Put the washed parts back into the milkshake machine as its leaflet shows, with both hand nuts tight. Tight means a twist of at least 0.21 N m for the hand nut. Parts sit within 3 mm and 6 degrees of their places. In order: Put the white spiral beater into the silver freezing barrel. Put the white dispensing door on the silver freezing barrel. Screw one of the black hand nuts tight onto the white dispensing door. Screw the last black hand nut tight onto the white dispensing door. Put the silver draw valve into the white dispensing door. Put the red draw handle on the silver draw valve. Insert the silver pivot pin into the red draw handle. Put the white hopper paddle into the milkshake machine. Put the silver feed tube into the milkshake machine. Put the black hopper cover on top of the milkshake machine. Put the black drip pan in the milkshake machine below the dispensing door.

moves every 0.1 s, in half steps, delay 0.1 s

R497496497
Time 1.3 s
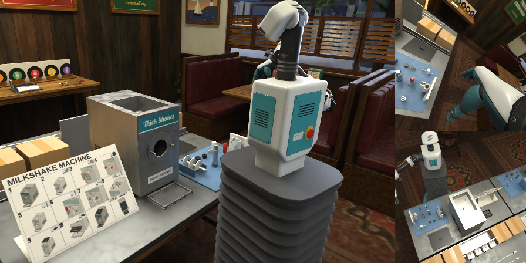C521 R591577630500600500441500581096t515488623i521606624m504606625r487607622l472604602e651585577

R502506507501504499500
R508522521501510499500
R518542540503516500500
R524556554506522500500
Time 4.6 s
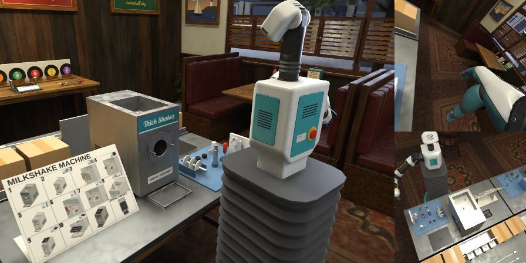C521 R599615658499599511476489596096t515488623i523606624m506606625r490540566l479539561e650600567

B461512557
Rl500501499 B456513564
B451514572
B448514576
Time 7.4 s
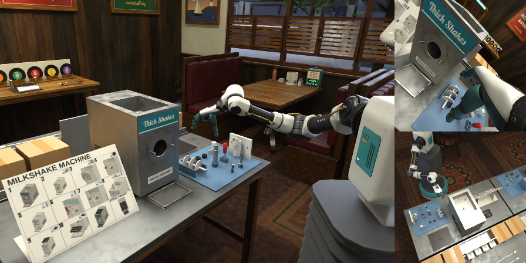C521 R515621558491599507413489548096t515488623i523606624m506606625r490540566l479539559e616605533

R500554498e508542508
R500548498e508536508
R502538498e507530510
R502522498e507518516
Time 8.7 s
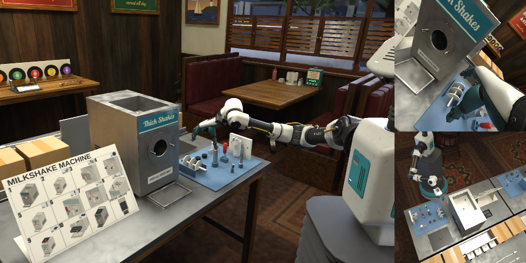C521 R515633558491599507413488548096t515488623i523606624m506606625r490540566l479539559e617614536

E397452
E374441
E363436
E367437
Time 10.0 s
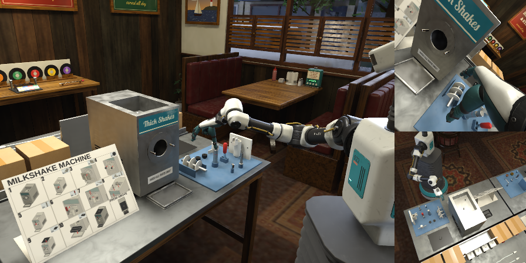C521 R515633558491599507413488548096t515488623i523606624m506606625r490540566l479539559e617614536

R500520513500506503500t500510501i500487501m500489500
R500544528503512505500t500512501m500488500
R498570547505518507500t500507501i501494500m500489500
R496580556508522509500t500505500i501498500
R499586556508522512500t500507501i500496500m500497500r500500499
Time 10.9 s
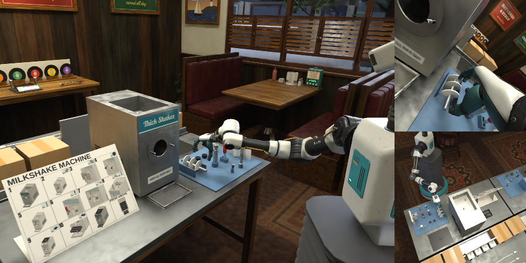C521 R514657575482597516428476565071t515504625i524591626m506590625r490540566l479539559e617629527

R501506506503504503500m500502500r500500501l500500501
R501496498t500499500
hold
hold
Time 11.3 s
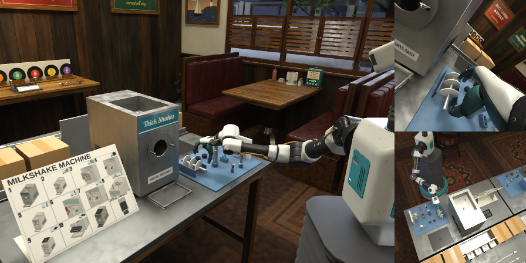C521 R514660576481597518430474566076t515501624i524592625m506592625r490540566l478539560e617630526

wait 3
R503494497
R501492496
hold
hold
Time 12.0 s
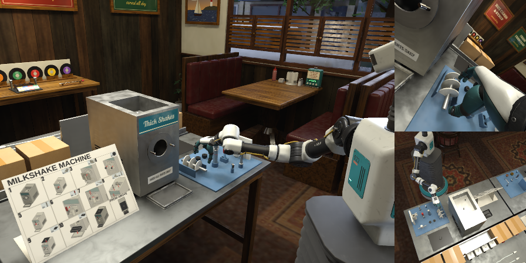C521 R514659576481597518430474566075t515501624i524592625m506592625r490540566l478539560e617630526

hold
R502514507497496503500
R501530514495494503500
R503542515496494502500
R499540507
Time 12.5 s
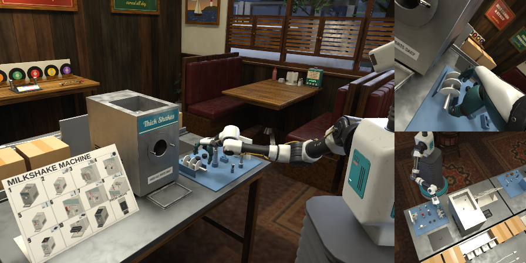C521 R514663578480597515428475565076t515501624i524592625m506592625r490540566l478539560e617631526

R502540501
R501536498
R503534497
R503530497
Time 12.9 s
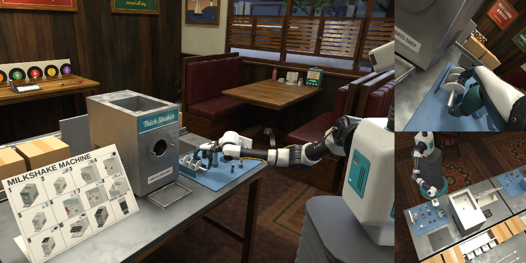C521 R514672579479597515428475564075t515501624i524592625m506592625r490540566l478539560e616634523

R503518497
R501504498
hold
hold
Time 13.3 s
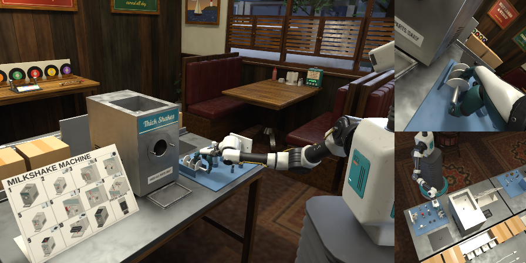C521 R514675579479597515428475564075t515501624i524592625m506592625r490540566l478539560e615635522

hold
Rt500505500i500495500m500495500
hold
Rt500505500i500495500m500495500
Rt500505500i500495500m500495500
Rt499500500i500495500m500495500
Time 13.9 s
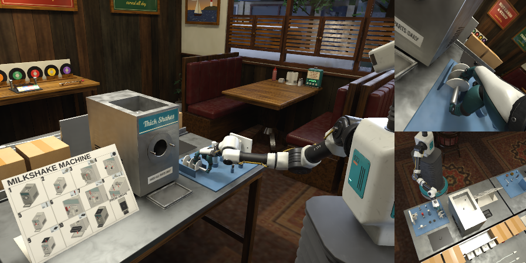C521 R514675579479597515428475564066t515505624i524586625m506587625r490540566l478539560e615635522

Rt500499500i500495500m500495500
Ri500495500m500495500
Ri500495500m501500500
Ri500495500m500501500
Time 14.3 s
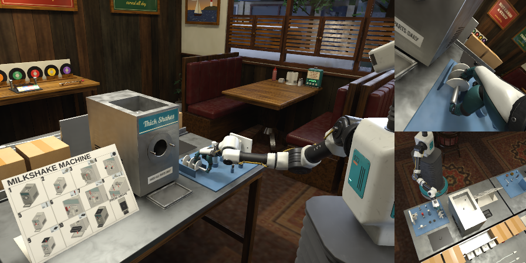C521 R514675579479597515428474564061t515505624i524580625m506582626r490540566l478539560e615635522

Ri500495500
Ri500495500
Rt500507500i500497499m500497499r500500499l501500499
Rt501522499i499492498m500490498r500500497l501500498
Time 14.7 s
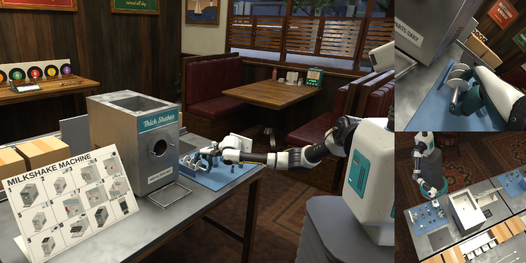C521 R514675579479597515428474564058t515505624i524575625m506583625r490540566l479539560e615635522

Rt502535495i498485497m500484496l501500497
Rt502537493i498483496m500483496r500500497
Rt502538493i498481496m499482496r500500497l501500497
Rt503537492r500500497
Rr500500497l500500498
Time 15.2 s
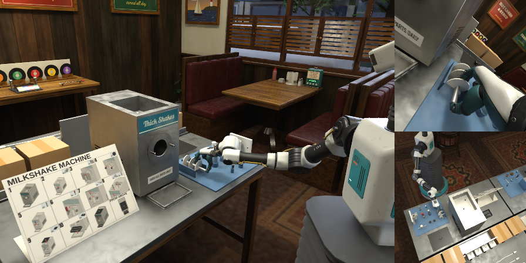C521 R514675579480597515428475564054t515508625i523575625m506580625r490540561l479539555e615635522

Rt503538492r500500497l500500498
hold
Rm500482495r500501497l500501498
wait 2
R501474498r499501499l500501499
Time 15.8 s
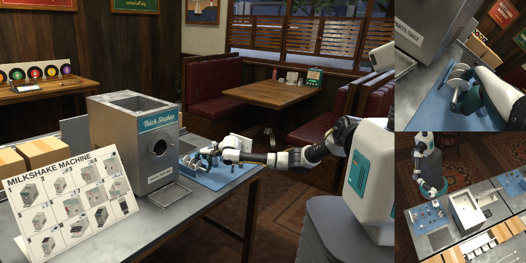C521 R514675579480597515428475564054t515509625i523575625m506581625r491541557l479540552e615635522

R500452497
R502434494
R507434488r500501499l500501499
R514438470498500499500
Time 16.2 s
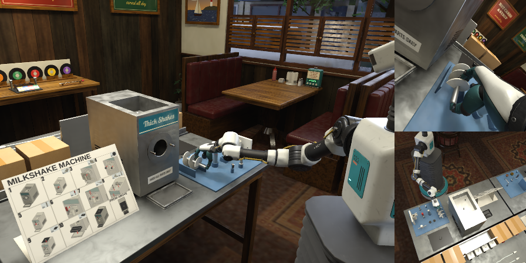C521 R514667579480597515428475564054t515509625i523575625m506581625r490542557l478541552e618631526

R515444450497500497500
R518454427498498493500
R517462413499498492500
R519468397499498492500
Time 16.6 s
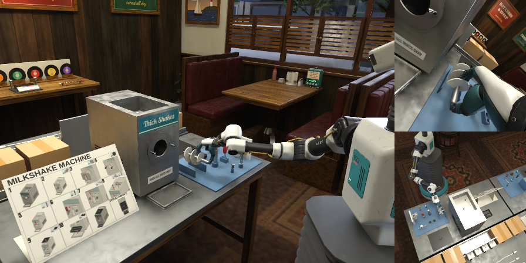C521 R517658568483598514427478564054t515509625i523575625m506581625r490542556l478542551e623627530

R520472390501498493500
R515470389503498497500
R507464393506500499500
R491456400506502502500
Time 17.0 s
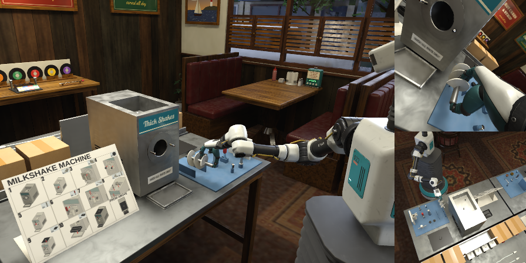C521 R521653548486598514425480563054t515509625i523575625m506581625r490542556l478542551e624634524

R474452405506504505500
R459450410503504505500
R451450414502504504500
R449446417500502503500
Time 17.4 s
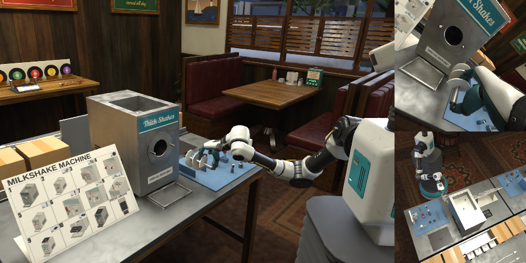C521 R516645531484597518427476565054t515509625i523575625m506580625r490542556l478542551e606649500

R449446420
R445444432500498503500
R440444447501498506500
R437454480
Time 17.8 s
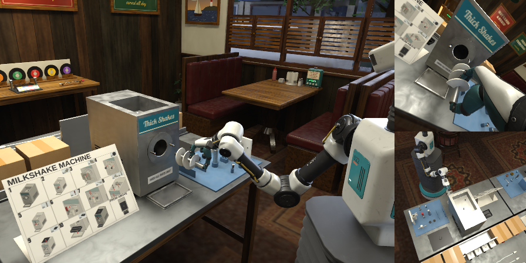C521 R505635517483597517428476565054t515509625i523575625m506580625r490542556l478542551e586648480

R438470509
R449484528
R462490528
R482492516
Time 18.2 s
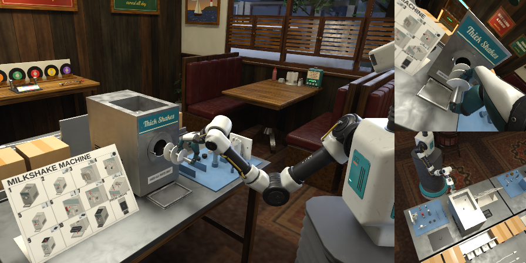C521 R494630518482597517428475565054t515509625i523575625m506580625r490542556l478542551e578642481

R495492503
hold
hold
hold
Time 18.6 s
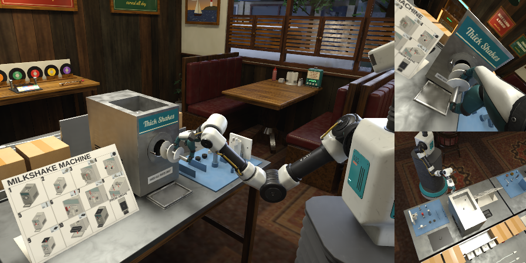C521 R492630520481597517428475565054t515509625i523575625m506580625r490542556l478542551e577641481

hold
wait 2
R500494503
R498496506
R495496509500500500500
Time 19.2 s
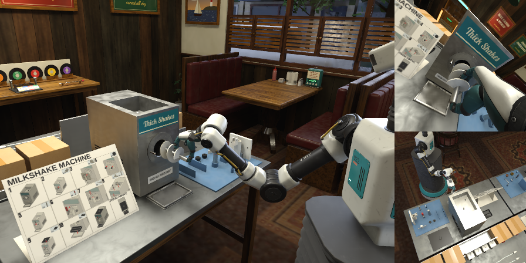C521 R491630521481597517428475565054t515509625i523575625m506580625r490542556l478542551e577641482

R497498507
R497496507500498500500t502537492r500501500
R497498507500498500500
R495496509500498500500
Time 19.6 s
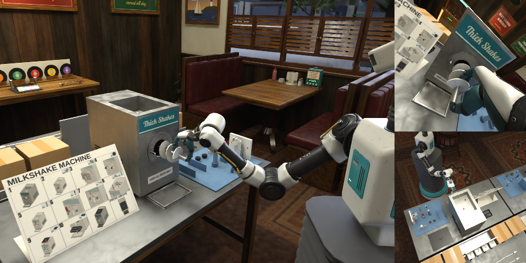C521 R490631522482597516427476564054t515509625i523575625m506580625r490543556l478542551e577640484

R495496509
R494496508500500500500
R493496505
R492494504
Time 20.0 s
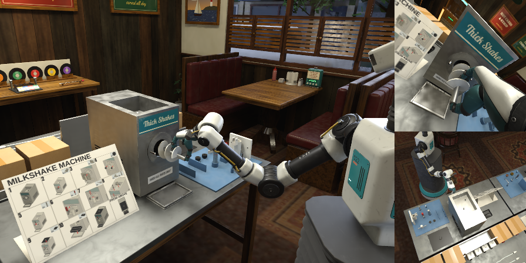C521 R489631524483597515427477564054t515508624i523574625m506580625r490543556l478542551e576639485

R492494507
R491494511
R491496514t500540492i499485496m500486496
R491496514
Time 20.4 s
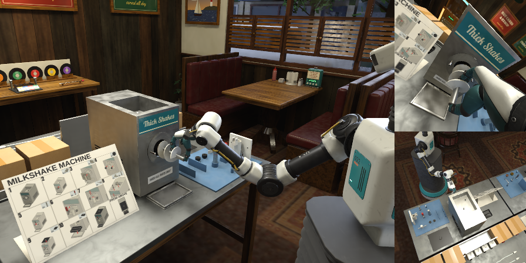C521 R487631525483597515427478564054t517504624i523570625m506576624r490543556l478542551e575638486

R504496501502500501500t498542492i499488497m500490497
hold
hold
hold
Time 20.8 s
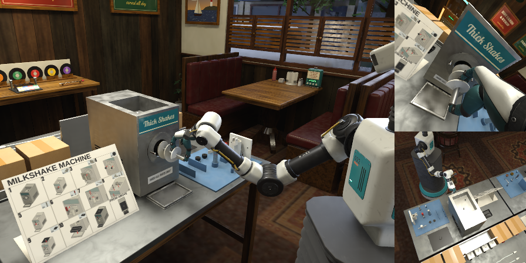C521 R488632525483598514427478564054t515504624i524571625m506576624r490543556l478542551e575638486

hold
hold
R503492503502498504500
R503490503498498506500
R504488501497496507500
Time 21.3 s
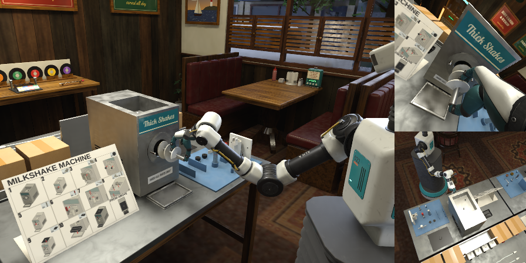C521 R488631525482597514427477564054t515505624i524571625m506576624r490543556l478542551e576638486

R506488499494496508500
R504490501495496506500
R499490502496498505500
R493492505
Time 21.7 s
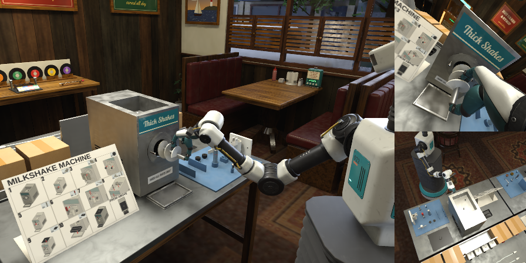C521 R488631525479597509426478564054t515506624i524572625m506577625r490543556l478542551e577638489

R492492507
R491494511
R490494515
R489494517
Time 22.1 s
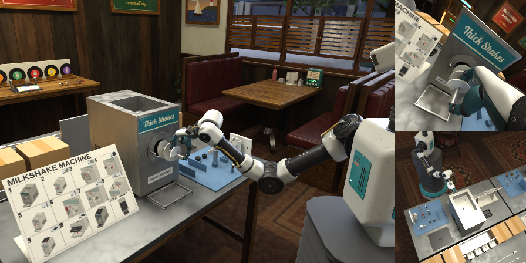C521 R487630525479597508426479564054t518504624i523571625m506575624r490543556l478542551e576637489

R504496501t500543492i498486496m500488496
R507496498503500503500m500489497
Rt499543492
Rt500541492i499485496m500487496
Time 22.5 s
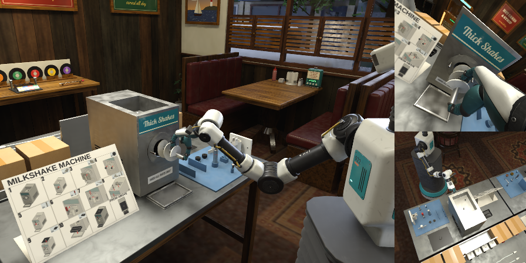C521 R487630525479597508426479564054t519504624i523571625m506575624r490543556l478542551e577638489

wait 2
R502494501
R502492501503500503500
hold
R504494498
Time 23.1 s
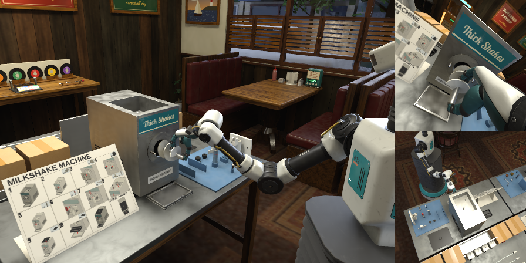C521 R487630525479597509427478564053t520504624i523571625m506575624r490543556l478542551e577638489

R504496498
R503496497
R502494494
hold
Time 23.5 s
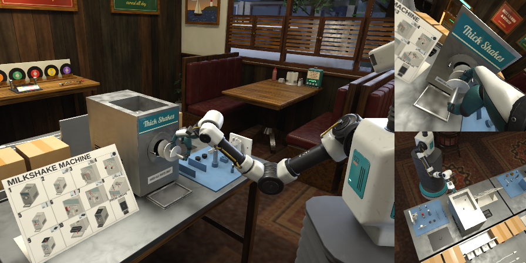C521 R488631525478597509427478564053t519505624i524571625m506576624r490543556l478542551e577638489

R500492497
hold
hold
R500494500
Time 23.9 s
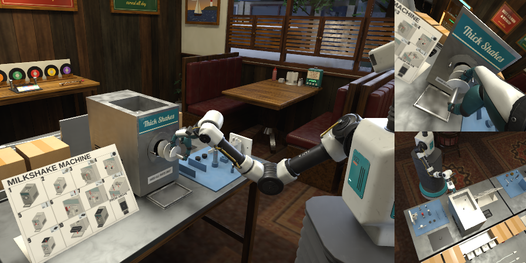C521 R487630525478597509427478564053t519505624i524571625m506576624r490543556l478542551e577638488

R500496500
hold
R500494503
R502494501
R504492501
R504492501
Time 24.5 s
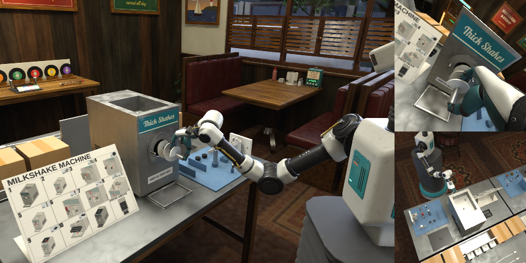C521 R487630525478597509427478564053t519505624i524571625m506576624r490543556l478542551e577638489

R506492499
R507494501
R506494499
R505494497
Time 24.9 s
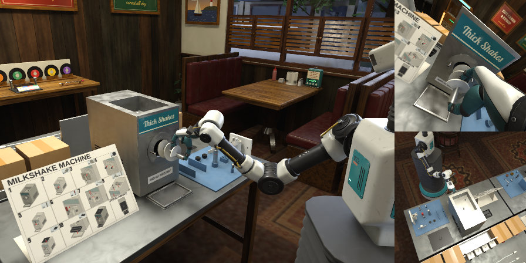C521 R488630525478597509427478564053t519505624i524571625m506576625r490543556l478542551e577638489

R504496495
R501498498t501540493m499485495
hold
R500494500
